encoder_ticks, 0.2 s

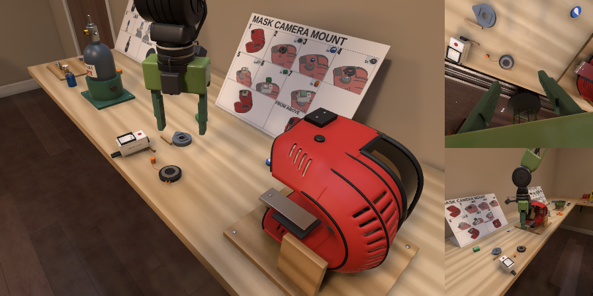R joints -4 40 109 0 32 -9, 816 58 144, 0 0 -100, 23 -97 0, 74. Torso joints 655. Camera 382 -217 462, 74 32 -59, 40 -92 1
1998,2503,3283,2047,2409,1947,74,655

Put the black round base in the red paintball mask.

1978,2531,3287,2047,2377,1933,74,655
